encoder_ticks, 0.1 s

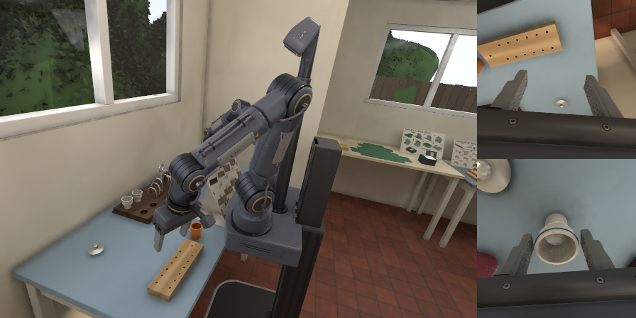R joints 38 50 -2 70 -10 43 -50, 501 -527 48, 14 4 -99, -27 96 0, 59. L joints 36 -12 -17 119 -1 53 -81, 239 439 265, 23 -11 -97, 43 90 0, 71. Torso joints 596. Base. Camera -5 917 721, 17 -91 -37, -97 -23 11
2483,2617,2029,2846,1929,2537,1481,59,2461,1913,1850,3406,2041,2653,1121,71,596,0,0,2048

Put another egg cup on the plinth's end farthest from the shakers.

2484,2616,2029,2846,1929,2537,1481,54,2461,1913,1850,3406,2041,2653,1121,71,596,0,0,2048
